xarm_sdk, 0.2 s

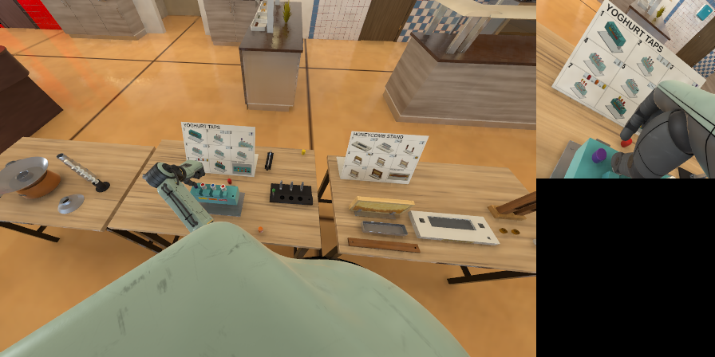R 87 651 197, 4 3 -100, 77 64 5, 9, tips 19 37 148, 21 78 149, 8 54 76, -14 51 68. Base. Head 53 55. Camera 73 58 902, 34 46 -82, 80 -60 0
arm.set_servo_cartesian([87.5, 651.5, 197.1, 177.4, 0.2, 129.6])
arm.set_gripper_position(68)
arm.move_thumb(18.6, 37.3, 148.2)
arm.move_index(20.8, 77.6, 149.4)
arm.move_middle(8.5, 53.7, 76.0)
arm.move_ring(-13.6, 51.2, 67.8)
base.move(0.0, 0.0, 0.0)
head.move(53.1, 55.0)

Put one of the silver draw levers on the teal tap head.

arm.set_servo_cartesian([120.4, 638.0, 216.6, 177.9, 0.4, 121.1])
arm.set_gripper_position(115)
arm.move_thumb(18.7, 32.0, 148.0)
arm.move_index(20.3, 80.4, 149.4)
arm.move_middle(8.5, 52.1, 85.5)
arm.move_ring(-13.6, 49.8, 73.3)
head.move(52.9, 55.0)
